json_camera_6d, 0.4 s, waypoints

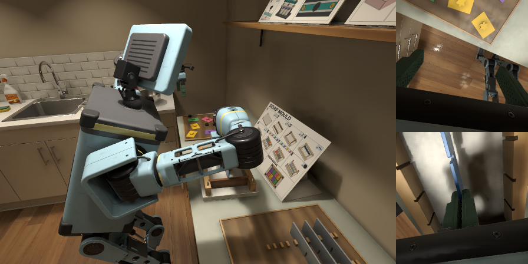R 119 109 955, 5 87 49, 99 -9 6, 3. L -104 -247 1243, 4 87 49, 33 45 -83, 110. Base. Camera 674, -4 -87 -49
{"right": {"position": [0.119, 0.109, 0.955], "rotation": [-0.093, -0.482, 0.871, 0.995, -0.086, 0.059], "gripper": 0.003}, "left": {"position": [-0.104, -0.247, 1.243], "rotation": [0.944, -0.199, 0.264, 0.328, 0.454, -0.829], "gripper": 0.110}, "base": [0.000, 0.000, 0.000]}

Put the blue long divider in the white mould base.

{"right": {"position": [0.120, 0.118, 0.959], "rotation": [-0.093, -0.483, 0.871, 0.995, -0.087, 0.058], "gripper": 0.000}, "left": {"position": [-0.104, -0.247, 1.243], "rotation": [0.944, -0.199, 0.265, 0.328, 0.454, -0.828], "gripper": 0.110}, "base": [0.000, 0.000, 0.000]}
